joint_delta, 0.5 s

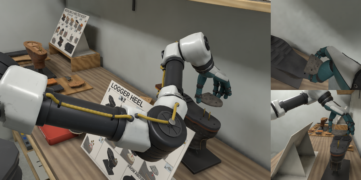R joints 23 63 86 32 -85 48, 441 -664 270, 1 -1 -100, 55 -83 1, 67, tips 13 6 125, 22 88 126, 4 88 126, -13 107 122, -28 104 102. Torso joints 405. Base. Camera -335 -455 658, 90 5 -44, 8 -100 4

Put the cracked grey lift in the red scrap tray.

R499500509497493505485t500510500i500495500m500496500r500500500l500500500 B532557507
